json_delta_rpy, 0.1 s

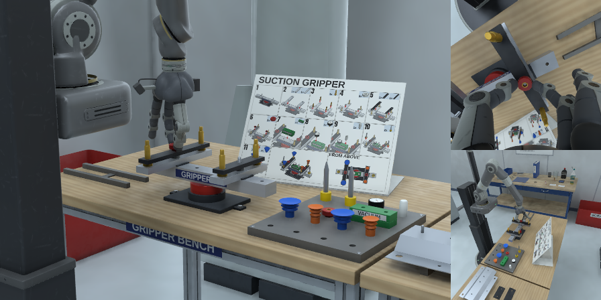R 484 81 141, 2 3 -100, 55 84 3, 27, tips 0 -28 175, 30 98 175, 0 23 177, -30 100 175. Base. Camera -924 -1084 555, 79 57 -24, 58 -81 -1

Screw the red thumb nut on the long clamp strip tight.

{"arm": {"position": {"x": -0.1, "y": 0.0, "z": -0.4}, "rotation": {"roll": 0.0, "pitch": 0.0, "yaw": 11.9}, "grip": 0.19}}
